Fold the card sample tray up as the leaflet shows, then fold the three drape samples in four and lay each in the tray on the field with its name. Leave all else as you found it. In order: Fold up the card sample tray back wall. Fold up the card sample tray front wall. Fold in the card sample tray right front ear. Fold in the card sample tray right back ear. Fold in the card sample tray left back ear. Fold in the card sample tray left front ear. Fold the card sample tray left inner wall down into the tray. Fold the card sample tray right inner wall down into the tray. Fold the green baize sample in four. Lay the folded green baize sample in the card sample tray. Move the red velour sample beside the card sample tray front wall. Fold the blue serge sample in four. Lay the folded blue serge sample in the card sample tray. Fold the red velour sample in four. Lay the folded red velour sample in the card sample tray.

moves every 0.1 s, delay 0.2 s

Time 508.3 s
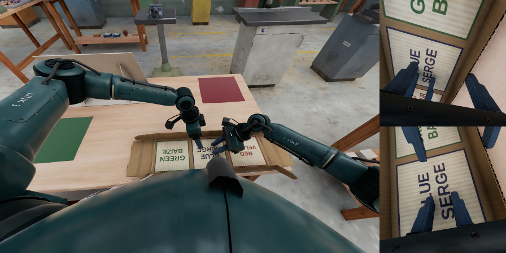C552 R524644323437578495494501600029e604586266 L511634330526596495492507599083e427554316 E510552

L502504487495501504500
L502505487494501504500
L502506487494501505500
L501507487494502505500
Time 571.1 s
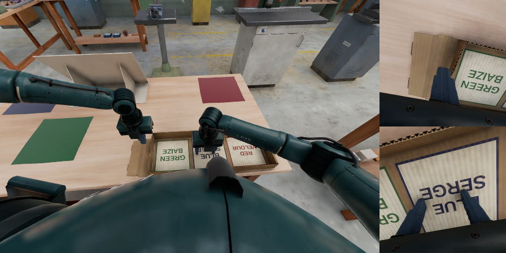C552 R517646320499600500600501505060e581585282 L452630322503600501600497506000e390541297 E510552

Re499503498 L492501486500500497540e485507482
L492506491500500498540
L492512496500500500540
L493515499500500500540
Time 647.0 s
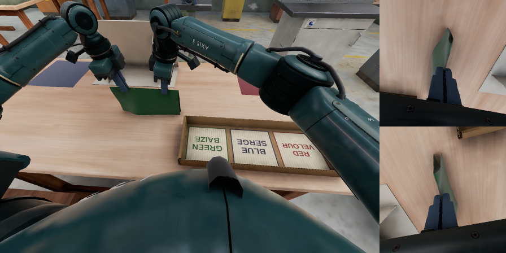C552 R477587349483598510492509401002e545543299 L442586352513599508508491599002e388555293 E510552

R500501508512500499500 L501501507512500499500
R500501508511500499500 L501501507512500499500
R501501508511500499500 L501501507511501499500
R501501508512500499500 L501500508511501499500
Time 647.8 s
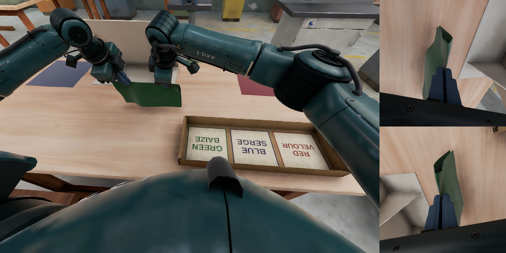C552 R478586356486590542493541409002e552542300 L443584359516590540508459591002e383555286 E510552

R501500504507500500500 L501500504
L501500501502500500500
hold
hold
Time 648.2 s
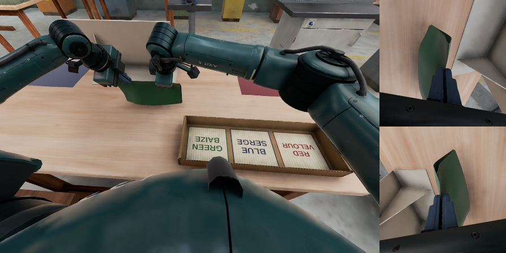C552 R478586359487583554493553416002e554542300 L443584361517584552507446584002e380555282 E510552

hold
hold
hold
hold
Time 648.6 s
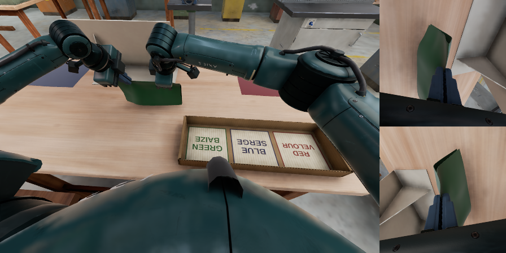C552 R478586359487583554493553416002e554542300 L443584361516584552507446584002e380555282 E510552

hold
hold
hold
hold
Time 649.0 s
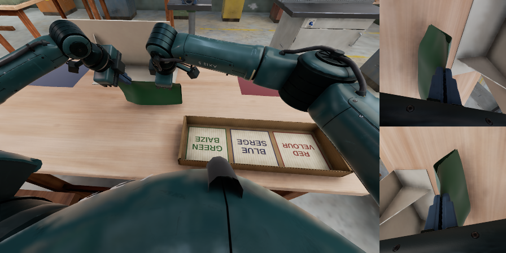C552 R478586359487583554493553416002e554542300 L443584361516584552507446584002e380555282 E510552

R499504497 L500504498
R498508495 L500507495
R498510493 L499509493501499499500
R499509492500499501500 L499509492
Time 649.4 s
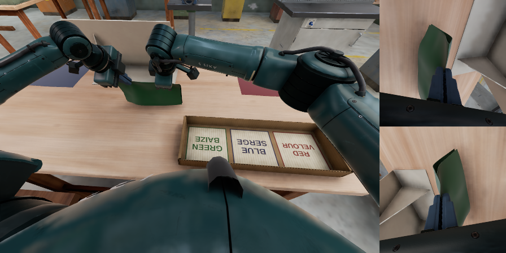C552 R478587358487583554493553416002e554542300 L443585360516584552507446584002e380555282 E510552

R499508490 L499508491
R499507489500500500500 L500508489
R499508488 L499507488
R499508488 L499507488
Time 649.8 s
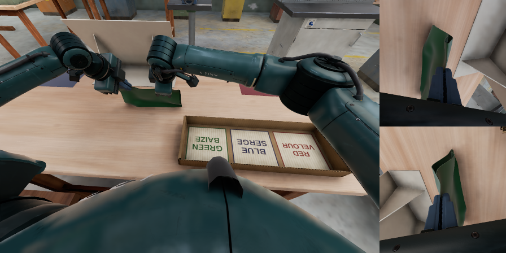C552 R477590355486583554493553416002e555545300 L443589357517583553506445583002e378555279 E510552

R499508488e503510499 L499507488
R499508488e502512499 L499508488
R499508489e502517498 L499508488
R499509489e502520497 L499509488
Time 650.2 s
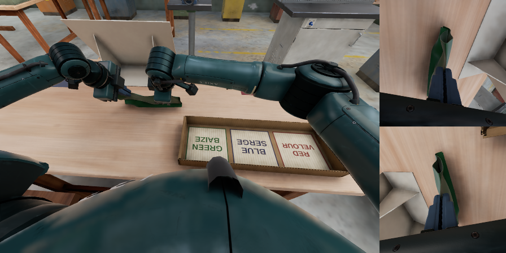C552 R477594350486583554493553416002e556547300 L442592352517583553506445583002e376554275 E510552

R499509489e500520497 L500509488
R499510488e500521496 L500509489
R499510488e499520496 L500509489
R499509488e500520495 L499509488
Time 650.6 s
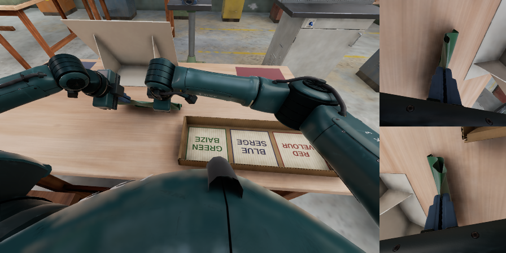C552 R476598345486583554493553416002e557555299 L442596347517583553506445583002e374552271 E510552

R499509488e499519495 L498509488
R498509488e499519494 L498509488
R498510488e498518494 L499510488
R498510488e498517494 L499511488
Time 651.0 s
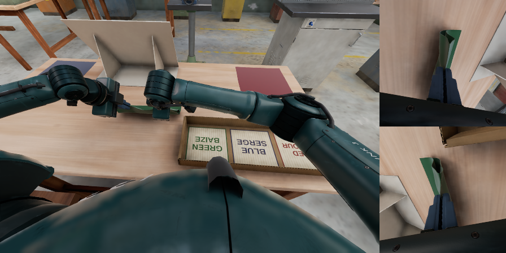C552 R476601340486583554493553416002e557563297 L442599342517583553506445583002e373551268 E510552

R499511488e498518493 L499512488
R499511487e498519492 L498511488
R499511487e499517492 L499511487
R499511487e499515493 L499510488
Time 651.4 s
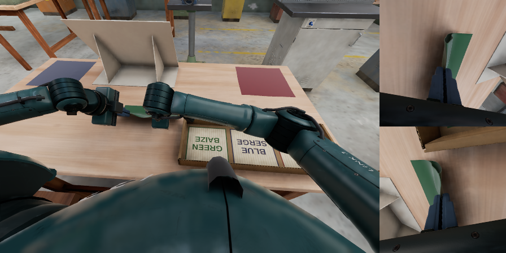C552 R475606335486583554493553416002e556571294 L441604337517583553506445584002e371549265 E510552

R500511488e499516492 L499511487
R500510489e499515492 L499511488
R499508490e499512493 L499508489
R499506491e499509495 L499505491
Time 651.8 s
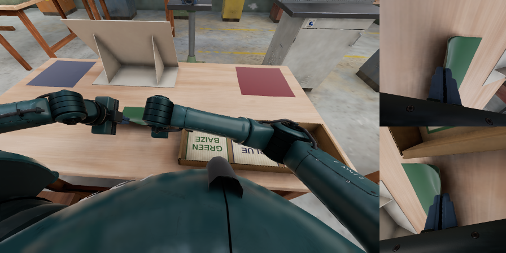C552 R475610330486583554493553416002e556578291 L441609332517583553506445584002e370547262 E510552

R499504492e499508495 L499504492
R499504492e499508495 L499504492
R499504492e499507495 L499504492
R500503493e499507496 L499504493
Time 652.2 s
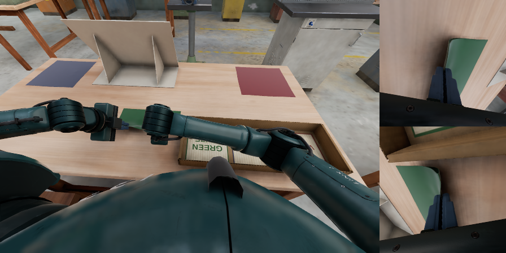C552 R475613326486583554493553416002e555582288 L441611328517583553506445584002e370545261 E510552

R500501495 L499503496
L500501498
hold
hold
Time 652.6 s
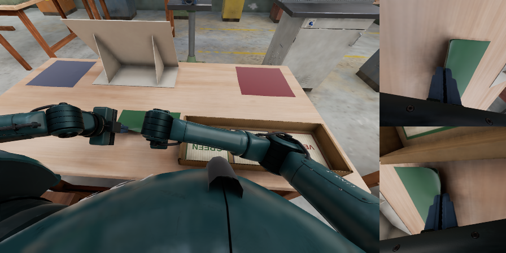C552 R475613323486583554493553416002e555584287 L440612326517583553506445584002e369544259 E510552

hold
R500499500500500500520 L500499500499500500520
R501498499 L499497500
L499497500500501501500
hold
R500499500 L500500500500500500500
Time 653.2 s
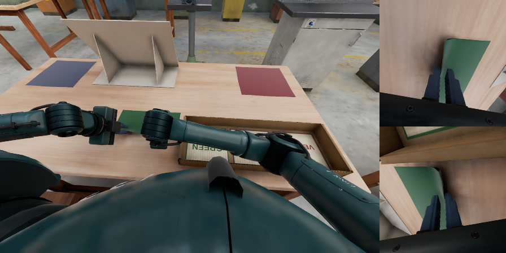C552 R475613323486583554493553416015e555584287 L440611325517584552506446584015e369544259 E510552

R500498500499500500500 L500499499499500500500
R500495496495500500500 L499495496495500500500
R500492493491500500500 L499492493491500500500
R500490491489500501500 L498490492490500501500
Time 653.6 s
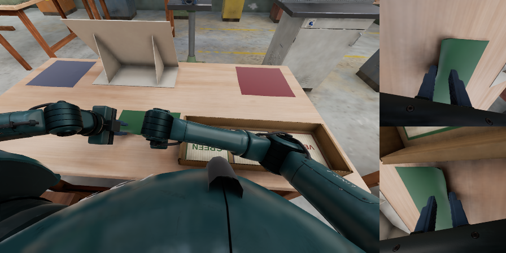C552 R475613323486583553493553415022e555584287 L440611325516584552507446584022e369543259 E510552

R500490490489500501500 L498490491489500501500
R500490490489500501500 L498489491489500501500
R500491491490500501500 L499490491489500501500
R500494495493500500500 L499494494493500501500
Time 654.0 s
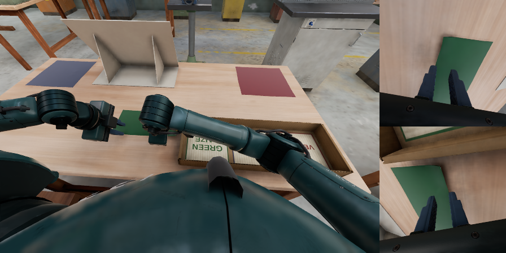C552 R475609320485590541493540409022e553583287 L439607322516590540507458591022e369542259 E510552

L500498498497500500500
hold
L500500500
R502498500500500500540 L500500500500501501538
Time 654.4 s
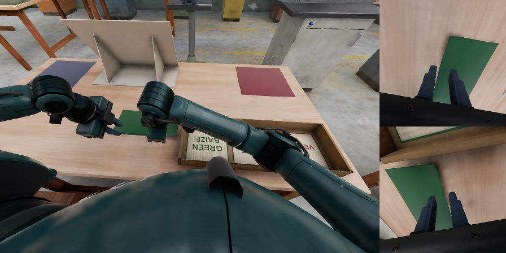C552 R475606317485594532493531405022e551582288 L439604320515594531508468594022e369543260 E510552

R510488501500500500540 L500497502499506502500
R520476503500500500540 L501494505498511504500
R525469505500500500537 L501492506497513505500
R525470506500499500500 L502492505497513505500
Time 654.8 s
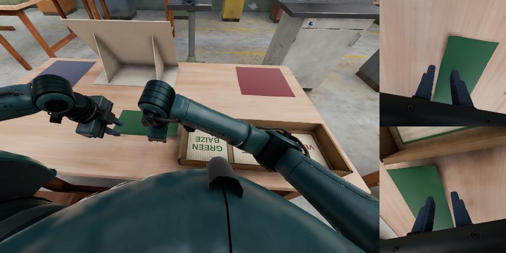C552 R477604317485594532493531405033e553582288 L439604320515594529511469594031e370543261 E510552

R525480508500495498500 L501492505497514505500
R525492511500491495500 L501492505498514505500
R526498514500488494500 L501492506498514506500
R525499514500487494500e525485504 L501493505497513506500
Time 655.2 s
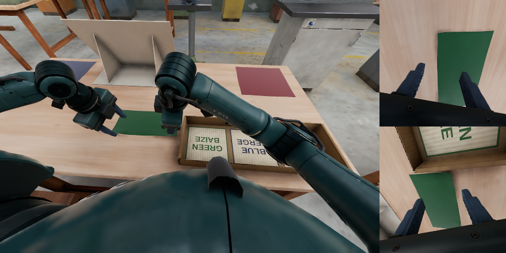C552 R487593320485594532496531405069e559578291 L440601322513596523531474591060e371548266 E510552

R525498514500488494500e527480505 L501493505497513505500
R526498514500488494500e525481504 L501493505497514505500
R525498513500487494500e524482503 L504496506498514504500e508505514
R526497514500487494500e525479502 L507500506499514503500
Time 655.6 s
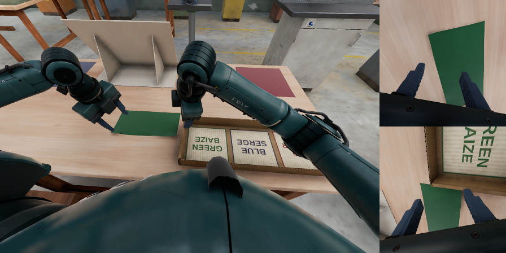C552 R498592326488595529515531406070e569572292 L440598324510598517550481584060e374551271 E510552

R526496514501488494500e522482500 L509503505499514502500
R526496514501488494500e519487498 L509503504499514502500
R525497513500487494500 L509502505499514502500
R526499514500487494500 L509503505499514502500
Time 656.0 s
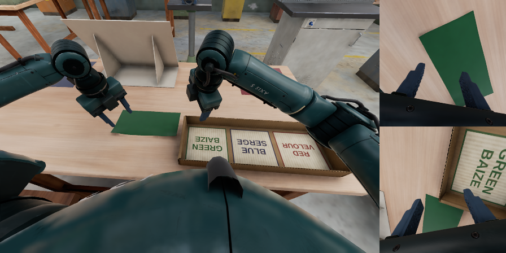C552 R509591332491596528535529411070e579564293 L442597326508599512568486572060e377554277 E510552

R531504520502486492500 L509503505499514502500
R536509527505485491500 L509502505499514502500
R538511529507484490500 L509502505499514502500
R539512529507484490500 L509502505499514502500
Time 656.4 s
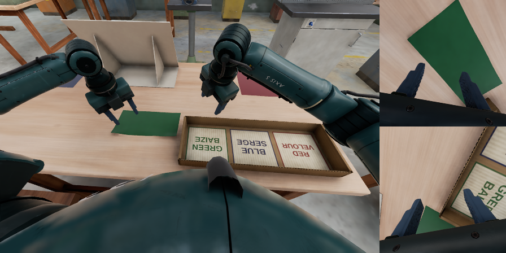C552 R520591338495596528554526420070e586561292 L446598328507599509581489557060e381557282 E510552

R538511529506484490500 L508502504499514502500
R538511529506484490500 L509502504499514502500
R539510528507484490500 L510502505499514502500
R540509527507484490500 L510502505499514502500
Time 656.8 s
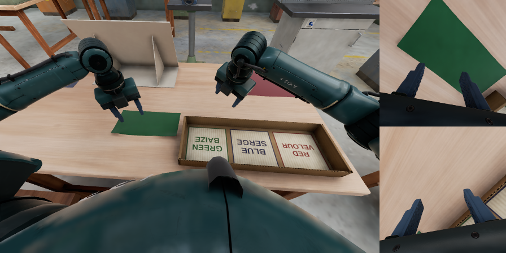C552 R536596351501593536574523437070e594559288 L449599330506600506592492539060e385559287 E510552

R541509528507483490500 L509503504499514502500
R540510529506483490500 L508503504499514502500
R539511530506484490500 L508503504499514501500
R537511530507484490500 L509502505499514501500
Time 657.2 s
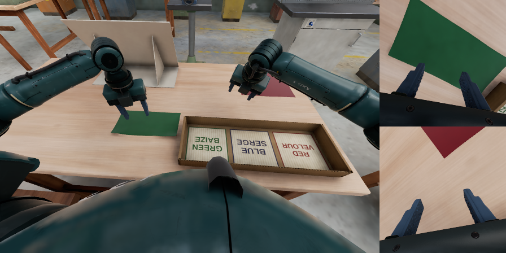C552 R552600363504589545590517459070e601558284 L453600332504600503598495520060e389561292 E510552

R536511529507484491500 L509502505499514502500
R535509527506484491500 L508502505499513502500
R522506517504490494500 L505501503500508501500
R508502506
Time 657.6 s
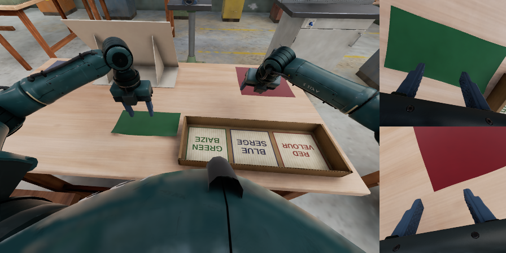C552 R568604376505584554598506482070e605559282 L457601334502600501600498499060e394562296 E510552

hold
hold
hold
hold
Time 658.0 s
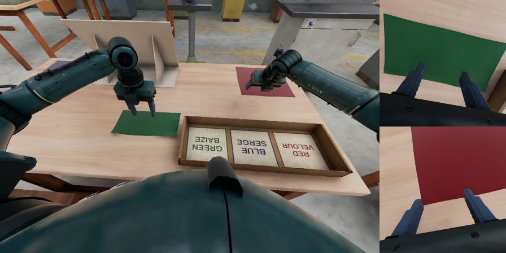C552 R574605380504582557600501491070e605559281 L458601335501600501600499492060e395562297 E510552

hold
R499500500
R498500500
hold
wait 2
